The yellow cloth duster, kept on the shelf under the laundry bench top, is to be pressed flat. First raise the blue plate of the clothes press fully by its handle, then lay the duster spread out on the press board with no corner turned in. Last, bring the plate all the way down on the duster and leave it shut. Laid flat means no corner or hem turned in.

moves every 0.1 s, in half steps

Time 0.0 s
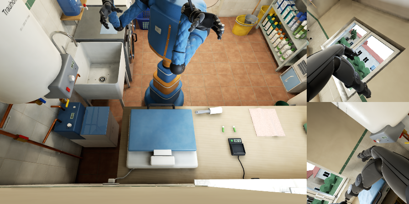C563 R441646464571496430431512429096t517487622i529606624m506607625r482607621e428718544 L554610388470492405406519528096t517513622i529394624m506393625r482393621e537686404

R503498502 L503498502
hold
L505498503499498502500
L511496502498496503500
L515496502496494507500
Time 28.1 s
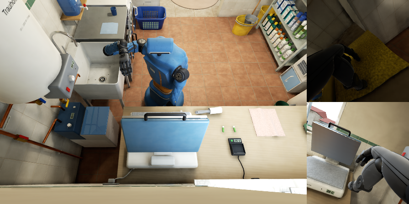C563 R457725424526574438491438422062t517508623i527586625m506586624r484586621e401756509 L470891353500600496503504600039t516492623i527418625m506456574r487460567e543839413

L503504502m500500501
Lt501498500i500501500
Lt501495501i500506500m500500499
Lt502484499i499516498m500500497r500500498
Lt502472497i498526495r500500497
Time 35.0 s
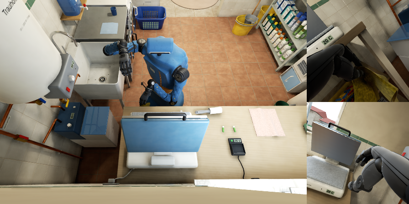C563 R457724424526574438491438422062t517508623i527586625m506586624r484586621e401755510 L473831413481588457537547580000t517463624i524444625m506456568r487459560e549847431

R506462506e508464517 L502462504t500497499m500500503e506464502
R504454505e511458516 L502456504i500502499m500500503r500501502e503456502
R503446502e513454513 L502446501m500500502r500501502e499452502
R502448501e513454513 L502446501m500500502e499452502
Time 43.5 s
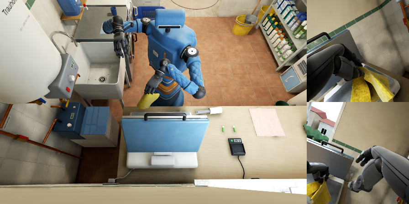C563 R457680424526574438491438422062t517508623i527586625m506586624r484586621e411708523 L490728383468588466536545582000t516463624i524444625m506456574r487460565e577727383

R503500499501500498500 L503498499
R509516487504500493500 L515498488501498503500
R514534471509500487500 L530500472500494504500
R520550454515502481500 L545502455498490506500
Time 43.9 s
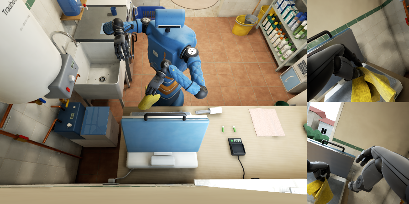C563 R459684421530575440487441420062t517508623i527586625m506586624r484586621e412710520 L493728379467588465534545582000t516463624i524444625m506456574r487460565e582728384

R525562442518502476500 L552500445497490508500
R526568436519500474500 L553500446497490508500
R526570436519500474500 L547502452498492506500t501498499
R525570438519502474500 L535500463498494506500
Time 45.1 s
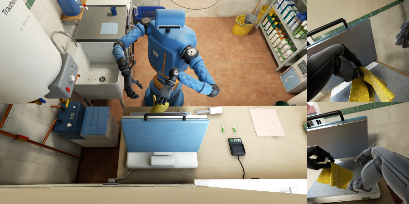C563 R475726383568567469466491406062t517508623i527586625m506586624r484586621e432728491 L507729363465585460522549585000t516463624i524444625m506456574r487460565e602729388

hold
R500496504500500500500
hold
hold
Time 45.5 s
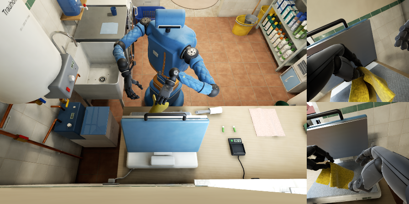C563 R475727382568566469466491406062t517508623i527586625m506586624r484586621e433728491 L507729363465585460522549585000t516463624i524444625m506456574r487460565e602729388

hold
hold
R498496506
hold
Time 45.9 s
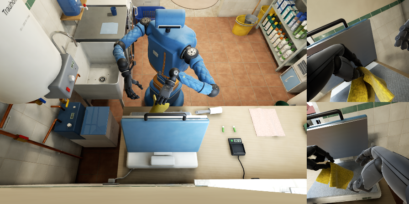C563 R475727382568566469466491406062t517508623i527586625m506586624r484586621e433728491 L507729363465585460522549585000t516463624i524444625m506456574r487460565e602729388

hold
hold
hold
hold
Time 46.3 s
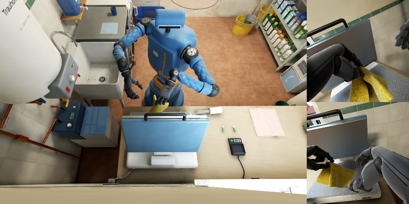C563 R475727383568566469466491406062t517508623i527586625m506586624r484586621e432728491 L507729363465585460522549585000t516463624i524444625m506456574r487460565e602729388

hold
hold
hold
hold
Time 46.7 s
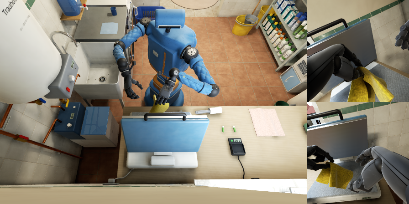C563 R475727383568566469466491406062t517508623i527586625m506586624r484586621e432728491 L507729363465585460522549585000t516463624i524444625m506456574r487460565e602729388

R500496504
hold
hold
hold
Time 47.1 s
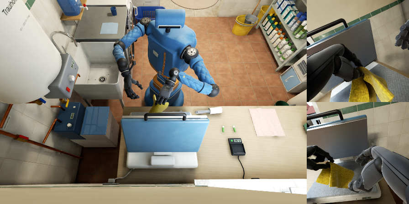C563 R475727383568566469466491406062t517508623i527586625m506586624r484586621e432728491 L507729363465585460522549585000t516463624i524444625m506456574r487460565e602729388

hold
hold
hold
hold
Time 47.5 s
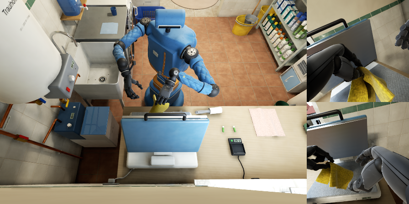C563 R475727383568566469466491406062t517508623i527586625m506586624r484586621e432728491 L507729363465585460522549585000t516463624i524444625m506456574r487460565e602729388

hold
hold
hold
hold
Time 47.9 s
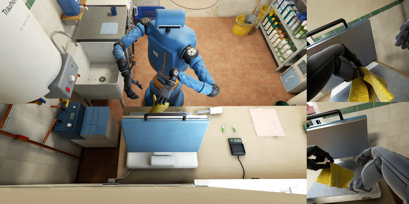C563 R475727383568566469466491406062t517508623i527586625m506586624r484586621e432728491 L507729363465585460522549585000t516463624i524444625m506456574r487460565e602729388

hold
hold
hold
hold
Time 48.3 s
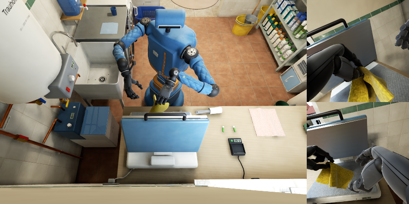C563 R475727383568566469466491406062t517508623i527586625m506586624r484586621e432728491 L507729363465585460522549585000t516463624i524444625m506456574r487460565e602729388

hold
hold
hold
hold
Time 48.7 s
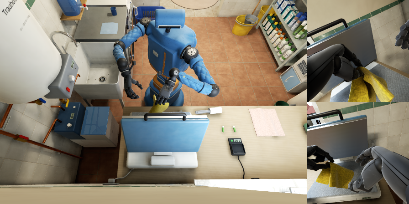C563 R475727383568566469466491406062t517508623i527586625m506586624r484586621e432728491 L507729363465585460522549585000t516463624i524444625m506456574r487460565e602729388

hold
hold
hold
hold
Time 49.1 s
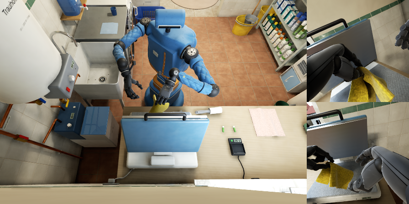C563 R475727383568566469466491406062t517508623i527586625m506586624r484586621e432728491 L507729363465585460522549585000t516463624i524444625m506456574r487460565e602729388

hold
R501500506504506493500 L501496503510494504500
R503502507511512486500 L499496502518488509500e484494495
R503504507513514483500 L499496502524484511500
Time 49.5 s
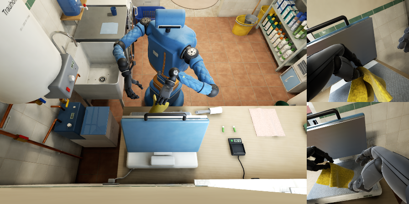C563 R475727383570564469462497408062t517508623i527586625m506586624r484586621e432728491 L507729363464586465516543589000t516463624i524444625m506456574r487460565e600728388

R504504505515516481500 L502496501526482512500
R504504505512514484500 L502496501522484510500
R504500505509510489500 L501498503517488506500
R501498506506504494500 L501496503510494504500
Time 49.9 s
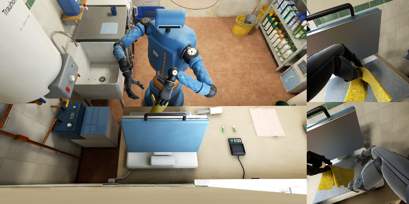C563 R476728383574559467453510412062t517508623i527586625m506586624r484586621e432728491 L507729363461589475503528596000t516463624i524444625m506456574r487460565e596728387

hold
R501498506500500500500
hold
hold
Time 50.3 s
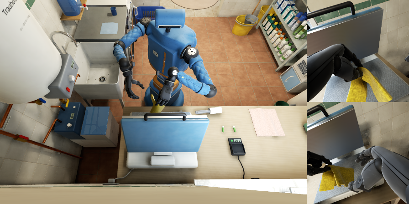C563 R476728383574558467453512413062t517508623i527586625m506586624r484586621e432728491 L507729363460589476502527596000t516463624i524444625m506456574r487460565e596728387

hold
hold
hold
hold
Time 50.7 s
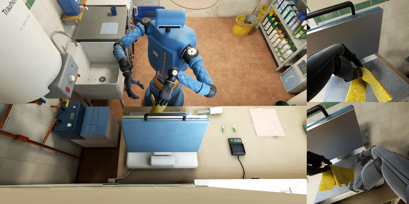C563 R476728383574558467453512413062t517508623i527586625m506586624r484586621e432728491 L507729363460589476502527596000t516463624i524444625m506456574r487460565e596728387

hold
hold
hold
hold
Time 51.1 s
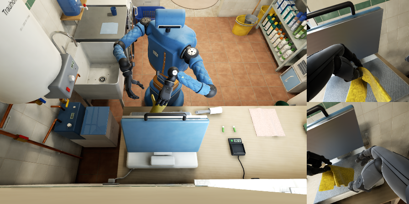C563 R476728383574558467453512413062t517508623i527586625m506586624r484586621e432728491 L507729363460589476502527596000t516463624i524444625m506456574r487460565e596728387

hold
R501496503
hold
hold
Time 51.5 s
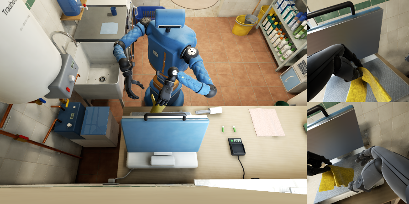C563 R476728383574558468453512413062t517508623i527586625m506586624r484586621e432727491 L507729363460589476502527596000t516463624i524444625m506456574r487460565e596728387

hold
hold
hold
hold
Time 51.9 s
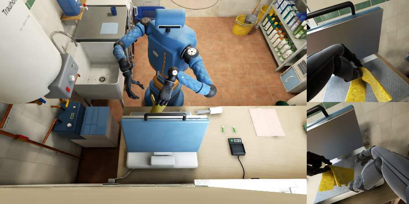C563 R476728383574558467453512413062t517508623i527586625m506586624r484586621e432727491 L507729363460589476502527596000t516463624i524444625m506456574r487460565e596728387

hold
hold
hold
hold
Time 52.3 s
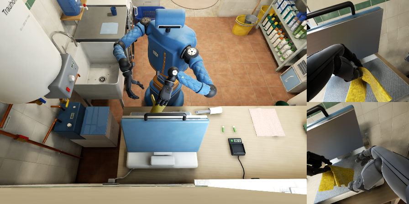C563 R476728383574558468453512413062t517508623i527586625m506586624r484586621e432727491 L507729363460589476502527596000t516463624i524444625m506456574r487460565e596728387

hold
hold
hold
hold
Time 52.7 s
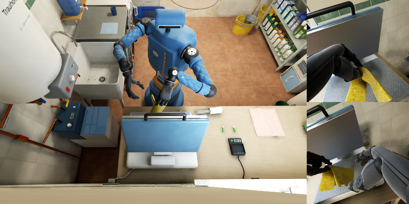C563 R476728383574558468453512413062t517508623i527586625m506586624r484586621e432727491 L507729363460589476502527596000t516463624i524444625m506456574r487460565e596728387

hold
R522498502
R547498501501502498500
R567496500e517474485
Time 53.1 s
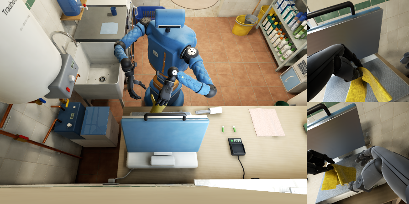C563 R481728383575558467452512413062t517508623i527586625m506586624r484586621e434727490 L507729363460589476502527596000t516463624i524444625m506456574r487460565e596728387

R570498497e517454485
R560506495500500500500e519462486
R542512494e520476487
R531516492e520482487
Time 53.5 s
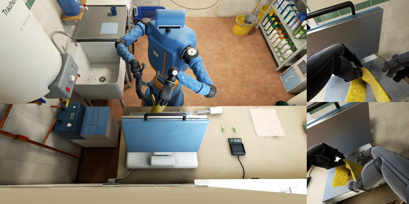C563 R494730381575558467452513413062t517508623i527586625m506586624r484586621e437719487 L507729363460589476502527596000t516463624i524444625m506456574r487460565e596728386

R531520492500500500500t500502500i500498500m500498500r500497500e520486487
R526518493t500505500m500499500e518488490
R519512496t500502500m500499500r500498500e515490491
R510504499m500499500e509500494 L500496504
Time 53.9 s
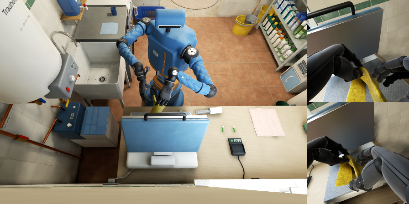C563 R500734379575558468452513413057t517511623i527584625m506584625r484584621e441716485 L507729363460589476502527596000t516463624i524444625m506456574r487460565e596728387

hold
R500496504
Rt500503500i500497500m500497500r500497500
Rt500505500i500495500m500495500r500495500
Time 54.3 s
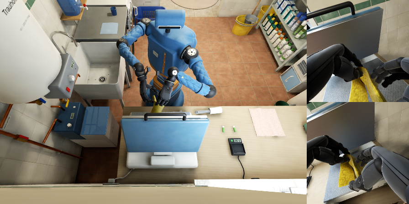C563 R500735379575558468452513413056t517511623i527583625m506583625r484583621e441716485 L507729363460589476502527596000t516463624i524444625m506456574r487460565e596729386

Rt500505500m500495500r500495500
Rt500502500i500499500m500499500r501494500
Rt500506500i500497500m500499500r500495500
Rt500500501i500499500r500498500
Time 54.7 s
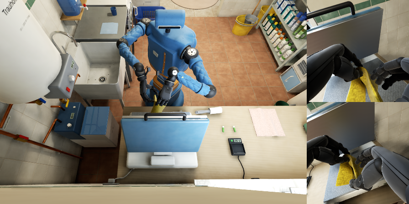C563 R500735378575558467452513413047t517516623i527579625m506579625r485576621e441716485 L507729363460589476502527596000t516463624i524444625m506456574r487460565e596729386

Rt500504500i500496500m500497500r500497500
Rt500501500m500498500
Rt500504500i500495500m500495500r500496500
Rt500504500i499495500m500495500
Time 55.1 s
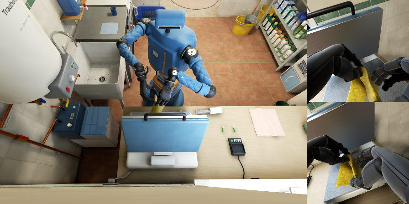C563 R500735379575558468452513413041t517519623i526575625m506576625r485573621e441716485 L507729363460589476502527596000t516463624i524444625m506456574r487460565e596729386

Rm500495500
Rt500504499i500497499m500499499r500496500
Rt500509498i500494499m500498499r500495500
Rt501513497i499493498m500497499
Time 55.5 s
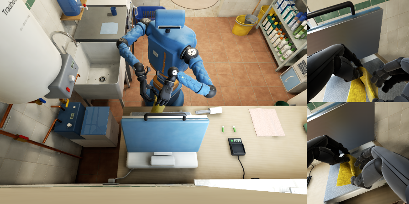C563 R500735379575558468452513413030t517525623i526570624m506572624r486568621e441716485 L507729363460589476502527596000t516463624i524444625m506456574r487460565e596729386

hold
Ri500496499m500497500r500498500
Rt500503500i500497500m500497500r500498500
Rt500502500i500497500r500498500
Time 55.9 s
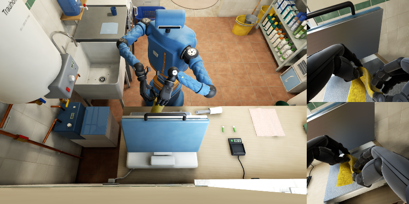C563 R500735379575558468452513413014t518535621i525564623m506568624r486565621e441716485 L507729363460589476502527596000t516463624i524444625m506456574r487460565e596729386

Rt500503500i500497500m500498500r500498500
Rt500503500i500497500m500497500r500497500
Rt500503500
Rt500503500i500497500m500497500r500497500
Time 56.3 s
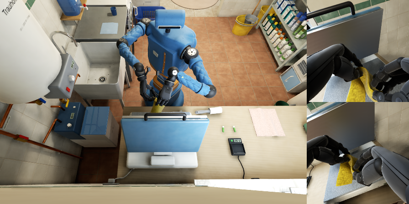C563 R500735379575558468452513413008t518538621i525560623m506564623r486562621e441716485 L507729363460589476502527596000t516463624i524444625m506456574r487460565e596729386

Rt500503500r500497500
Ri500497500m500497500r500497500
Rt500503500i500497500m500497500r500497500
Rt500503499i500497499
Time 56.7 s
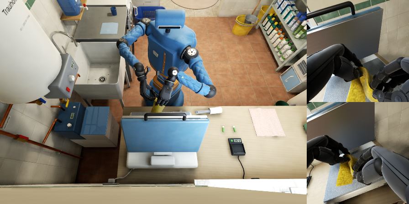C563 R500735379575558468452513413003t518540621i525558623m506562624r486559621e441716485 L507729363460589476502527596000t516463624i524444625m506456574r487460565e596729386

Rt500504499i500496499m500497500r500497500
hold
Rm500497499
Rt500505498i500496499r500499500
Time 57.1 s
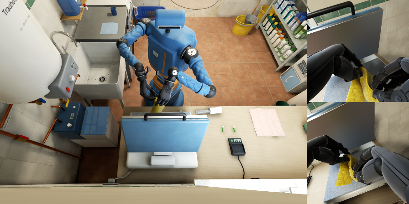C563 R500735379575558468452513413002t518540621i524557623m506560624r487556621e441716485 L507729363460589476502527596000t516463624i524444625m506456574r487460565e596729386

Rr500499500
hold
hold
hold
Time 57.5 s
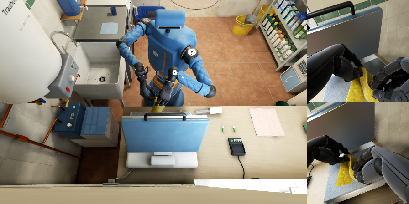C563 R500735379575558467452513413001t517540621i524556623m506559624r487555621e441716485 L507729363460589476502527596000t516463624i524444625m506456574r487460565e596729386

hold
hold
Rm500498500
hold
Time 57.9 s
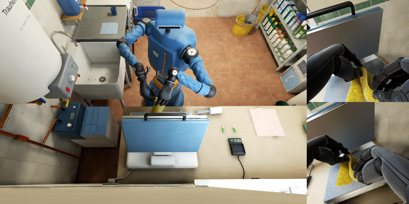C563 R500735379575558467452513413001t517540621i524556623m506559624r487555621e441716485 L507729363460589476502527596000t516463624i524444625m506456574r487460565e596729386

Ri500496499
Rt501506498m500498499r500499500
hold
hold
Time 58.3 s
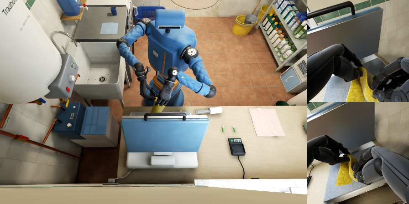C563 R500735379575558467452513413000t517540621i524556623m506559624r487554621e441716485 L507729363460589476502527596000t516463624i524444625m506456574r487460565e596729386

hold
hold
hold
hold
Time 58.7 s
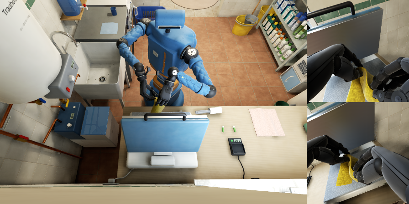C563 R500735379575558467452513413000t517540621i524556623m506558624r487554621e441716485 L507729363460589476502527596000t516463624i524444625m506456574r487460565e596729386

hold
hold
hold
hold
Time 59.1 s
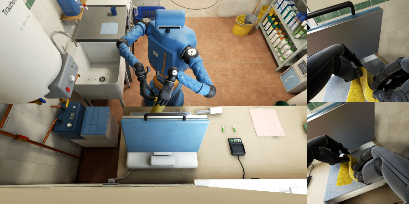C563 R500735379575558467452513413000t517540621i524556623m506558624r487554621e441716485 L507729363460589476502527596000t516463624i524444625m506456574r487460565e596729386

hold
hold
R489496495492498512500e506488499 L503502502496504500500
R478494486486496526500 L506506502491508499500
R475492484482496531500 L507506500490510501500
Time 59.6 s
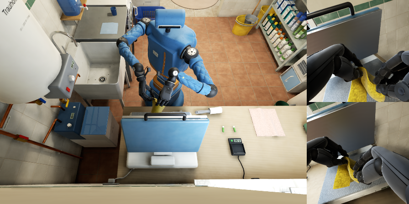C563 R498735376569563465453504412000t518542621i524555623m506558624r487554621e442714485 L508730363460588474505530595000t516463624i524444625m506456574r487460565e599728387

R475494484483496530500i500497499 L506506502491512499500
R475494484483494530500t500504499m500498499 L504506500491512499500
R475494484482494531500 L507504500490510501500
R476494482481494530500 L508504498489504498500
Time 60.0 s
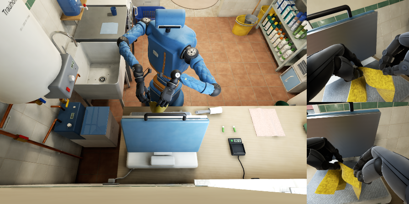C563 R491734372555573459458481411000t518543621i524554623m506558624r487554621e443712485 L509732362458586472513537592000t516463624i524444625m506456574r487460565e605729390

R478494479480494528500i500497499r500499500 L505504496486498496500
R477496476479494525500m500497499 L504504493484492495500
R477500476477492525500 L505502492483488494500
R480500475477492525500 L506502490483486494500
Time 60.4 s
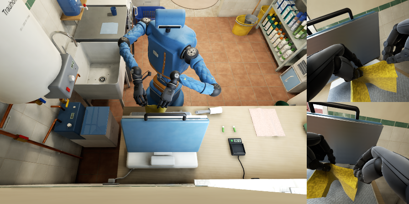C563 R486734365542576450470460414000t518544621i524554623m506558624r487553621e445713484 L510734360463584460511546588000t517463624i524443626m506456574r487460565e605730390

R477498476477492525500 L506502490483484494500
R476498475477492525500t500504499 L506502490481484493500
R476498475478492524500e517524487 L504502490481486493500
R477500476478492524500e519526488 L505504489481486493500
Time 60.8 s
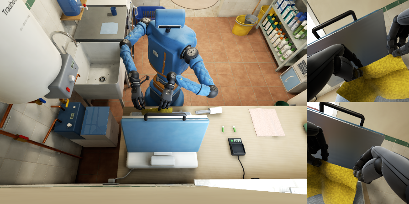C563 R481734358531573440485441421000t518543621i524553623m506559624r487553621e448716481 L512735356473579445504558582000t517463624i524444626m506456574r487460565e600732388

R479500477478494524500e523520486 L506504490484486492500
R482500484483496520500t500505498i500497499m500496499r500499500e523510486 L504500493487488494500
R487498491487496513500e519500493 L502498497490492496500
R494496498e515498495 L502498501
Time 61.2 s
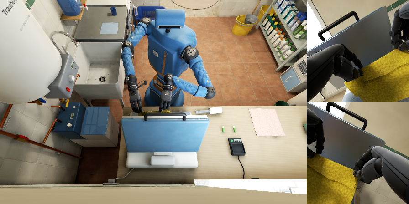C563 R477735353524569431498430429000t518543621i524553623m506558624r487553621e452718479 L513735353481574435500566575000t517463624i524444626m506456574r487460565e597734387

Re508504495
R502496508
hold
hold
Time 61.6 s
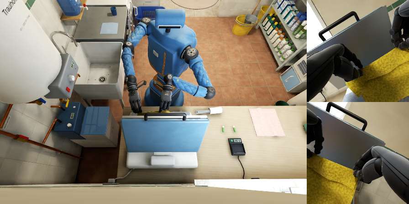C563 R477734353524568431499429429000t518543621i524553623m506558624r487552621e452719479 L513736353482574435500566575000t517463624i524444626m506456574r487460565e597734387

hold
hold
hold
hold
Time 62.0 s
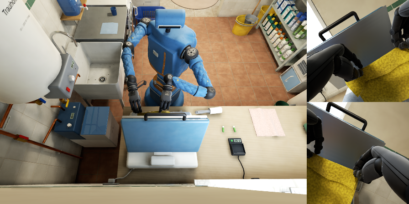C563 R477735353524568431498429429000t518543621i524553623m506558624r487552621e452719479 L513736353482574435500566575000t517463624i524444626m506456574r487460565e597734387

hold
hold
hold
hold
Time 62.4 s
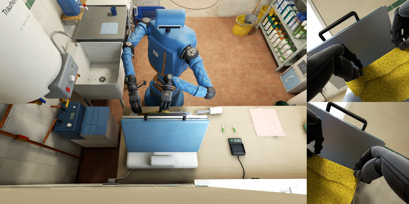C563 R477735353524568431498429429000t518543621i524553623m506558624r487552621e452719479 L513736353482574435500566575000t517463624i524444626m506456574r487460565e597734387

hold
hold
hold
hold
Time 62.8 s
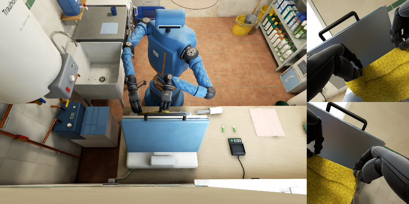C563 R477735353524568431498429429000t518543621i524553623m506558624r487552621e452719479 L513736353482574435500566575000t517463624i524444626m506456574r487460565e597734387

hold
hold
hold
hold
